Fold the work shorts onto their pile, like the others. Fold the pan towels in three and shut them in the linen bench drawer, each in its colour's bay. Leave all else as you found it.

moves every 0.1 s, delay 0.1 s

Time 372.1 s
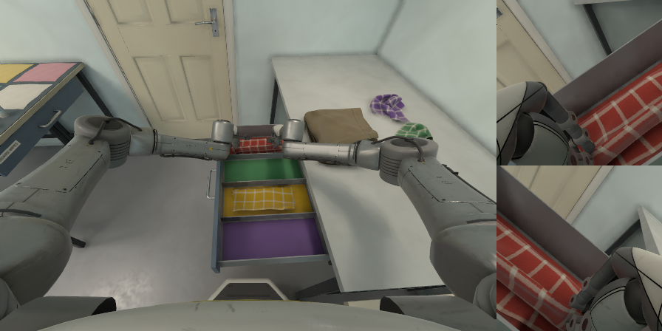C551 R536662413500600509483491598000t517543634i525556636m506554637r488551631e599585323 L489659407508599508502508400000t517459635i526445636m506448636r489449632e419576327 E500552

Rt502522491 Lt501494500
Rt502522491 Lt501492499
Rt502522491 Lt501489496i498507497m500504498
Rt502522491 Lt503477490i496514494m500507496
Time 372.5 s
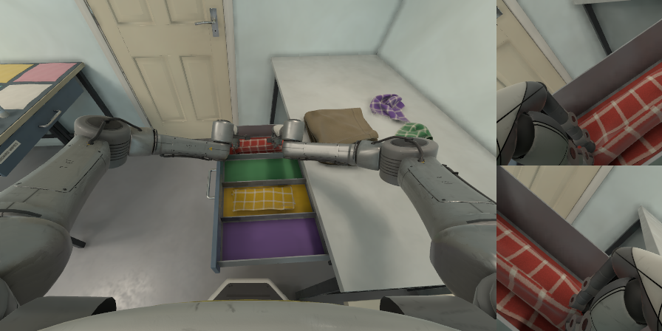C551 R536662413500600509483491598000t517543634i525556636m506554637r488551631e599585323 L489659407508599508502508400000t517456636i526444636m506448636r489449632e419576327 E500552

Rt502522491 Lt504468484i494520491m499510494
Rt502522491 Lt504468485i493521491
Rt502522491 Lt503472486
Rt502522491 Lt502478488
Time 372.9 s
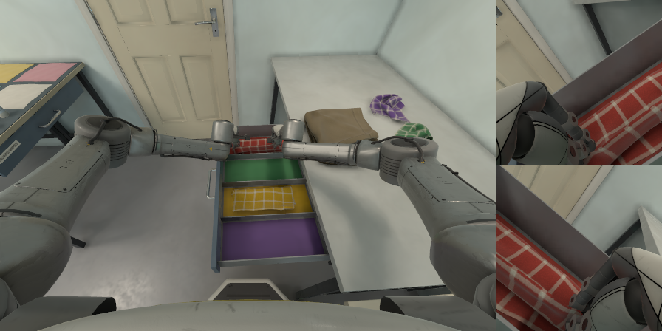C551 R536662413500600509483491598000t517543634i525556636m506554637r488551631e599585323 L489659407508599508502508400000t520445632i528444636m506455632r489449632e419576327 E500552

Rt502522491 Lt502478488m500502499
Rt502522491 Lt502478488
Rt502522491 Lt502478488
R500499499t502522491 Lt502478488
Rt502522491 Lt502478488
Rt502522491 Lt502478488
Rt502522491 Lt502478488
Rt502522491 Lt502478488
Rt502522491 Lt502478488
Rt502522491 Lt502478488
Rt502522491 Lt502478488
Rt502522491 Lt502478488
Rt502522491 Lt502478488
Rt502522491 Lt502478488
Rt502522491 Lt502478488
Rt502522491 Lt502478488
Rt502522491 Lt502478488
Rt502522491 Lt502478488
Rt502522491 Lt502478488
Rt502522491 Lt502479488i492520491r500499500
Rt502522491 Lt500489493i494513494m500495501r500494500
Rt502522491 Lt497510501i497499498m501482505r500487500
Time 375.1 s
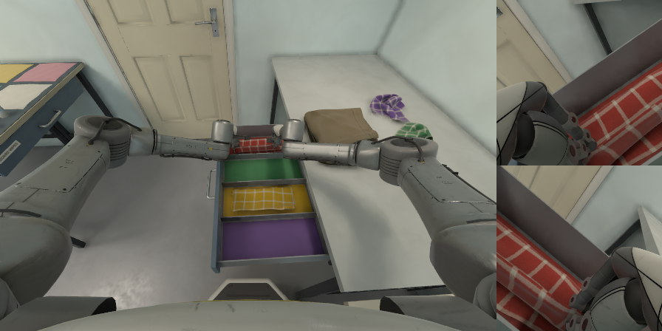C551 R536662413500600509483491598000t517543634i525556636m506554637r488551631e599585323 L488659407508599508502508400000t519445632i528443637m506456631r489449632e419576327 E500552

Rt502522491 Lt496524503i498489499m501477505r500482501
Rt502522491 Lt495526503i498486499m501477503r500489500
Rt502522491 Lt496523503i498486499m500488500r500491499
Rt502522491 Lt499508500i497492498m500494499r500495499
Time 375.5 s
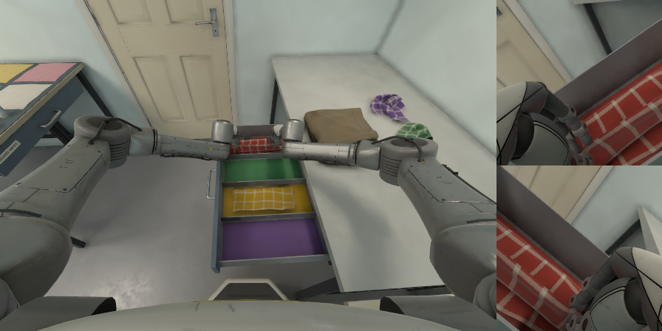C551 R536662413500600509483491598000t517543634i525556636m506554637r488551631e599585323 L488659407508599508502507400021t516467634i526429636m507431636r489432632e419576327 E500552

Rt502522491 Lt500501500m500498500
Rt502522491
Rt502522491 Li499501500
Rt502522491 Li499502500
Rt502522491 Li500503501
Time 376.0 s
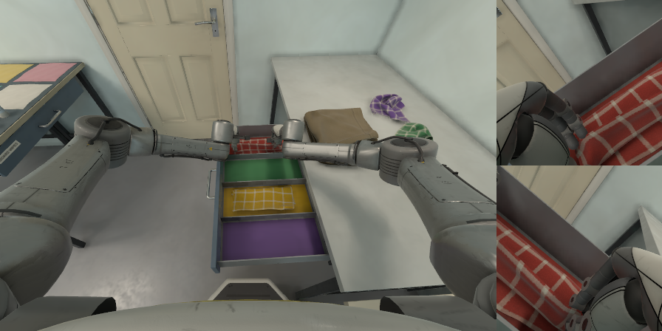C551 R536662413500600509483491598000t517543634i525556636m506554637r488551631e599585323 L488659407508599508502507400029t515471634i524423634m507428635r489427631e419576327 E500552

Rt502522491 Li500504501
Rt502522491
Rt502522491 Li500503500
Rt502522491 Li500503500
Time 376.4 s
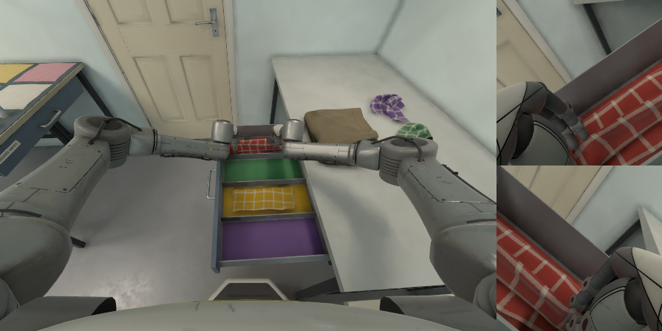C551 R536662413500600509483491598000t517543634i525556636m506554637r488551631e599585323 L488659407508599508502507400027t515471634i525427636m507428635r489427631e419576327 E500552

Rt502522491
Rt502522491
Rt502522491
Rt502522491 Li499501499
Rt502522491
Rt502522491
Rt502522491
Rt502522491 Li500501500
Rt502522491
Rt502522491
Rt502522491 Li500500499m500499500
Rt502522491 Lt499504500i500496500m500496500r500496500
Rt502522491 L499499498t499507500i500491500m500492500r500492500
Rt502522491 L500499497t498510500i499487500m500490500r500490500
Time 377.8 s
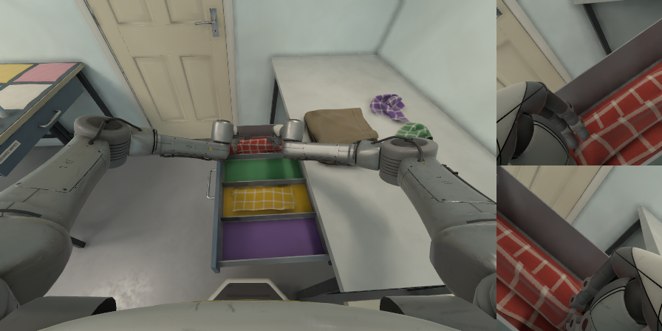C551 R536662413500600509483491598000t517543634i525556636m506554637r488551631e599585323 L488659407508599508502507400035t514475634i525423635m507424635r489423631e419576327 E500552

Rt502522491 L501499496499499500500t498511500i499485499m500489500r500489500
Rt502522491 L501499495498499499500t498511500i498484499m500489500r500489500
Rt502522491 L501498494498499499500t498511500i498484499m500489500r500489500e502497502
Rt502522491 L501498493499499499500t498510500i498485499m500490500r500490500e501498501
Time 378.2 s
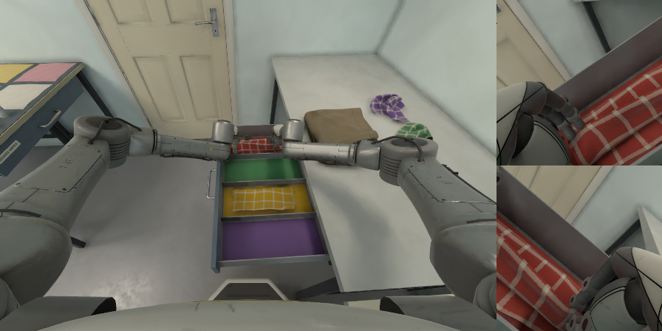C551 R536662413500600509483491598000t517543634i525556636m506554637r488551631e599585323 L489659406508599506503506400061t513486634i525406635m507412635r489411631e419576327 E500552

Rt502522491 L502499493499498499500e503500501
Rt502522491 L502499493498498499500
Rt502522491 L502499493498499499500i499500500
Rt502522491 L502500493499499499500i500503500
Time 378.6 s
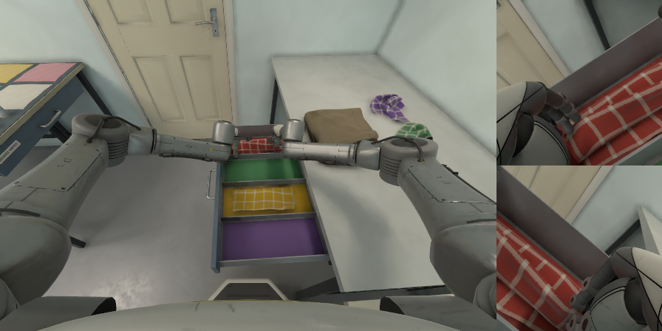C551 R536662413500600509483491598000t517543634i525556636m506554637r488551631e599585323 L490659403510599504505503400079t511495634i524395634m507404635r489403631e418575328 E500552

Rt502522491 L503501493499499499500i500504501
Rt502522491 L503501494498499499500i500505501
Rt502522491 L502501496i501505501
Rt502522491 L501501497i501505501
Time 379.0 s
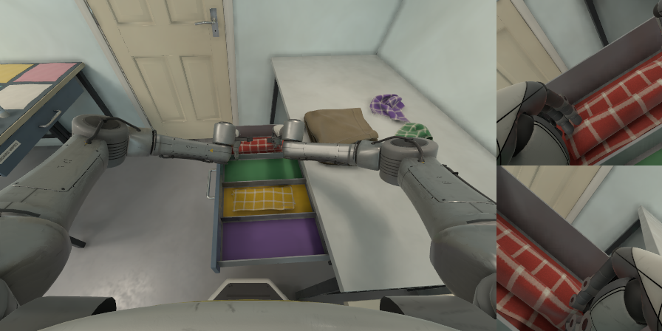C551 R536662413500600509483491598000t517543634i525556636m506554637r488551631e599585323 L491660401511599502506501400077t511495634i524400635m507403635r489403631e418575327 E500552

Rt502522491 L500503498
Rt502522491 L500504498
Rt502522491 L500505498
Rt502522491 L500505499500499499500
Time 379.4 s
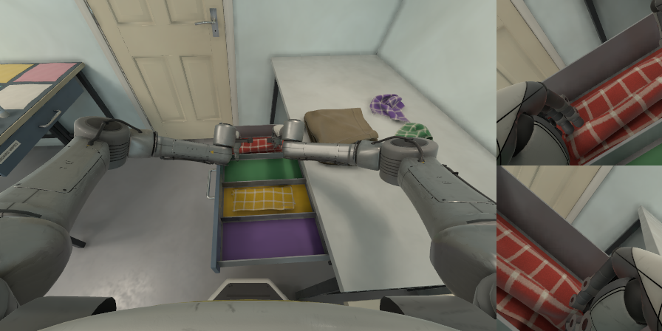C551 R536662413500600509483491598000t517543634i525556636m506554637r488551631e599585323 L491662400511599502506501400075t511495634i525404636m507403635r489403631e418576327 E500552

Rt502522491 L499505499
Rt502522491 L499504499500500500500
Rt502522491 L499504499
Rt502522491
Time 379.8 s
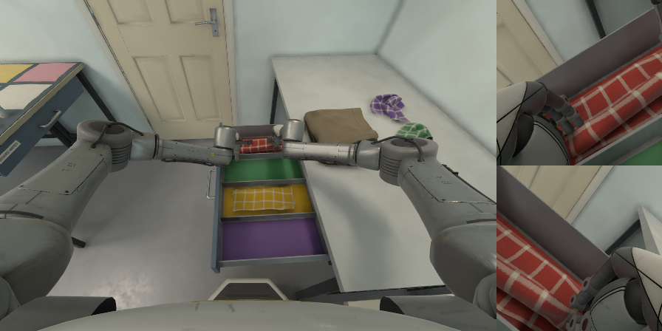C551 R536662413500600509483491598000t517543634i525556636m506554637r488551631e599585323 L491664400511599501507501400075t511495634i525404636m507404635r489403631e419579326 E500552

Rt502522491
Rt502522491
Rt502522491 L500499499
Rt502522491
Rt502522491
Rt502522491
Rt502522491
Rt502522491
Rt502522491
Rt502522491 L500500498
Rt502522491 L500501497
Rt502522491 L500502497
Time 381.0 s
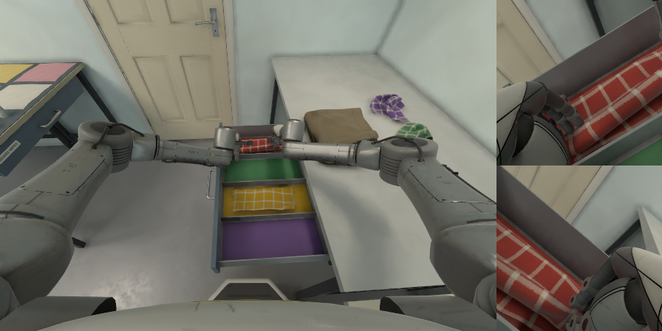C551 R536662413500600509483491598000t517543634i525556636m506554637r488551631e599585323 L491665400511599502507501400075t511495634i525404636m507404635r489403631e419579326 E500552

Rt502522491 L500502497
Rt502522491 L500502497
Rt502522491 L500502497
Rt502522491 L500502498
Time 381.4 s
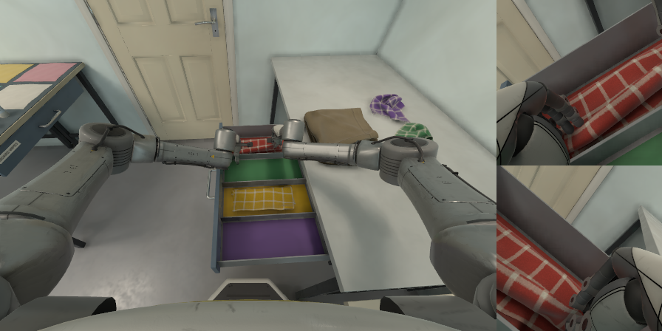C551 R536662413500600509483491598000t517543634i525556636m506554637r488551631e599585323 L491666399511599501507501400075t511495634i525404636m507404635r489403631e419580326 E500552

Rt502522491 L500502498
Rt502522491 L500502498
Rt502522491
Rt502522491 L500501498
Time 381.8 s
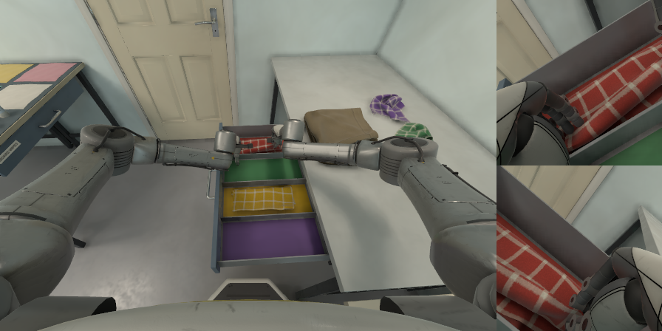C551 R536662413500600509483491598000t517543634i525556636m506554637r488551631e599585323 L491667399511599502507501400075t511495634i525404636m507403635r489403631e419581326 E500552

Rt502522491 L500502498
Rt502522491 L500503499
Rt502522491 L499502499
Rt502522491 L499502499
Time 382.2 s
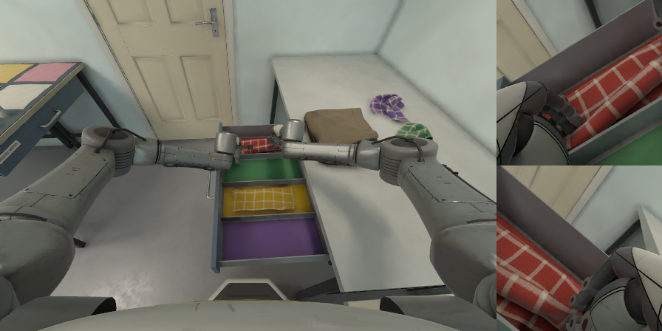C551 R536662413500600509483491598000t517543634i525556636m506554637r488551631e599585323 L492669399511599501507501400075t511495634i525404636m507404635r489403631e420582325 E500552

Rt502522491 L499503499
Rt502522491 L499503499
Rt502522491 L499504499
Rt502522491 L499505499e505501501
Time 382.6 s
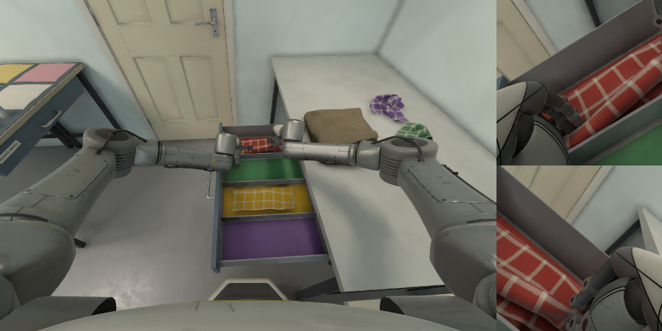C551 R536662414500600509483491598000t517543634i525556636m506554637r488551631e599585324 L492669399511599502507501400075t511495634i525403636m507404635r489403631e420583325 E500552

Rt502522491 L499506499
Rt502522491 L499507498
Rt502522491 L499508497
Rt502522491 L499510497i500500499m499498502
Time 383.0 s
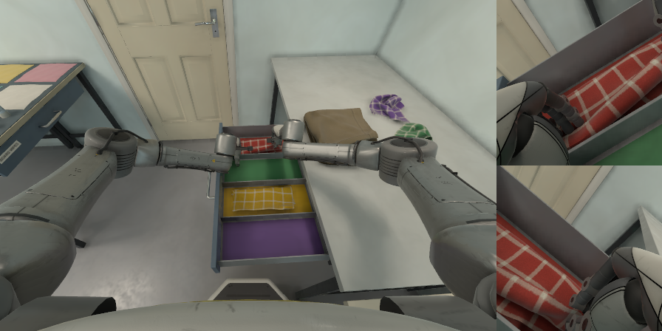C551 R536662414500600509483491598000t517543634i525556636m506554637r488551631e599585324 L491670400511599503507503400075t511495634i525404636m507404634r489403631e420583326 E500552

Rt502522491 L500500499499500500500m499498503
Rt502522491
Rt502522491 L499501499
Rt502522491 Li500500501
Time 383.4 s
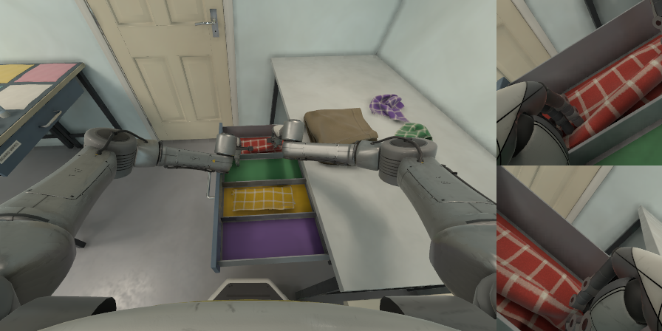C551 R536663414500600509483492598000t517543634i525556636m506554637r488551631e599585324 L492669399511599504507503400075t511495634i525404635m506404636r489403631e420583325 E500552

Rt502522491
Rt502522491 L499502499m499498501
Rt502522491
Rt502522491
Rt502522491
Rt502522491 Lm500498500
Rt502522491 L499503498498500500500
Rt502522491 L499504498
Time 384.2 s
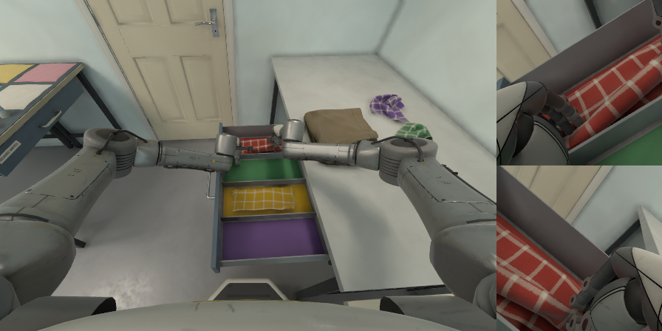C551 R536662414500600509483491598000t517543634i525556636m506554637r488551631e599585324 L492669399511599504507503400075t511495634i525403636m506404636r489403631e420583325 E500552

Rt502522491 L499504498
Rt502522491 L498505499498499499500
Rt502522491 L498506499m500498501
Rt502522491 L499505498498500500500
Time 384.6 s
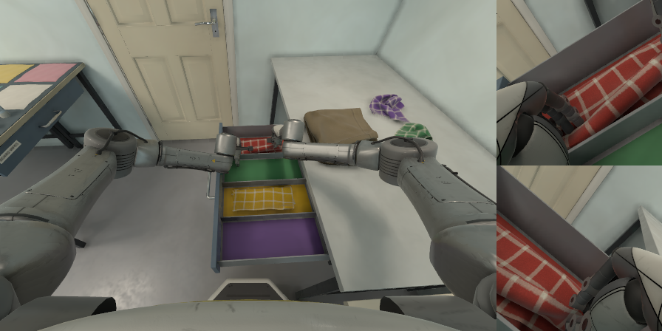C551 R536662414500600509483491598000t517543634i525556636m506554637r488551631e599585324 L492669399511599503507502400075t511495634i525403636m507403635r489403631e420583325 E500552

Rt502522491 L499505498
Rt502522491
Rt502522491
Rt502522491
Rt502522491 Li500498500m499498502
Rt502522491 Li499498501
Rt502522491 Li500487498
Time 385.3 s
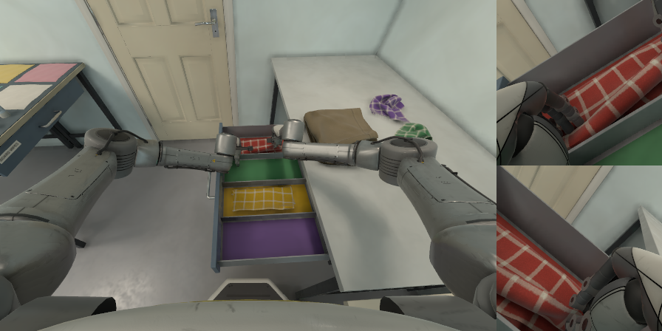C551 R536662414500600509483491598000t517543634i525556636m506554637r488551631e599585324 L492669399511599503507502400075t511495634i525403636m507404635r489403631e420583326 E500552

Rt502522491 Li500487498
Rt502522491 Li500487497
Rt502522491 Li501487496
Rt502522491 Li501487496
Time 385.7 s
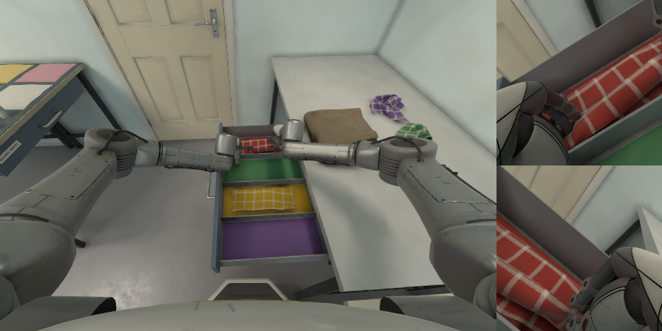C551 R536662414500600509483491598000t517543634i525556636m506554637r488551631e599585324 L492669399511599503507503400082t511495634i525390634m507403635r489403631e420583326 E500552

Rt502522491 Li501487495m499498501
Rt502522491 Li501488495
Rt502522491 Li501489495
Rt502522491
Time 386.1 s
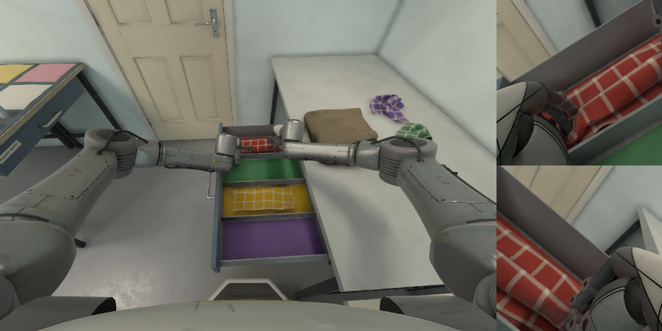C551 R536662414500600509483491598000t517543634i525556636m506554637r488551631e599585324 L492669399511599503506503400088t511495634i525381631m507400635r489403631e420583326 E500552

Rt502522491
Rt502522491
Rt502522491
Rt502522491 L498506499
Rt502522491 L498507499
Rt502521491 L499508498
Rt502521491 L499509498
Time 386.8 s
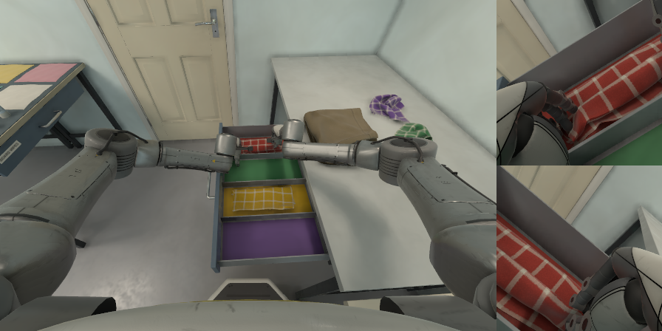C551 R536662414500600509483491598000t517543634i525556636m506554637r488551631e599585324 L492670400511599504506503400090t511495634i526379631m507399634r489403631e420583326 E500552

Rt502522491
Rt502521491
Rt502521491
Rt502521491
Rt502521491
Rt502522491
Rt502522491 Li500497499
Rt502521491 Li501488494
Rt502521491
Rt502521491 Li501489494
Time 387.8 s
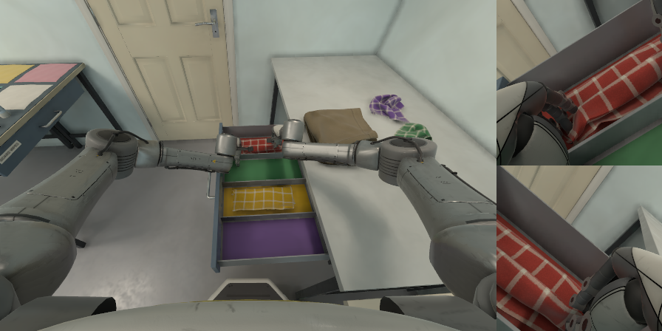C551 R536662414500600509483491598000t517543634i525556636m506554637r488551631e599585324 L492670400511599504506503400091t511495634i526378630m507398634r489403631e420584326 E500552

Rt502522492 Li501489494
Rt502522492 L498509498i501489494
Rt502522491 Li501488493
Rt502521491
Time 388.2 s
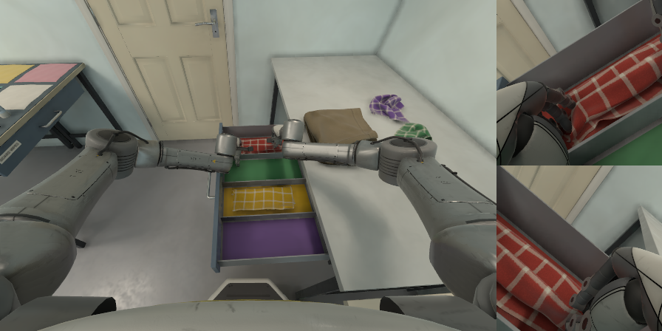C551 R536662414500600509483491598000t517544634i525557636m506554637r488551631e599585324 L492670400511599504506503400095t511495634i527370626m507398634r489403631e420584326 E500552

Rt502521491 Li500492494
Rt502521491 Li500491494
Rt502521491 Li500491493
Rt502521491 Li500493494
